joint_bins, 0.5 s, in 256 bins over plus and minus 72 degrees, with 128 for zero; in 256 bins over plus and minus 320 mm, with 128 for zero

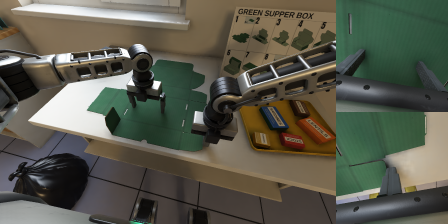R joints 106 21 -125 117 -88 59 -86, 340 -76 18, 0 -2 -100, -7 -100 2, 0. L joints 74 37 -86 95 77 -86 54, 460 152 15, 1 0 -100, -7 -100 0, 110. Torso joints 359. Base. Camera 113 12 427, 63 11 -77, 17 -99 0

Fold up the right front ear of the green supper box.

127 128 127 128 127 128 128 0 129 127 128 129 128 127 129 255 128 128 128 128
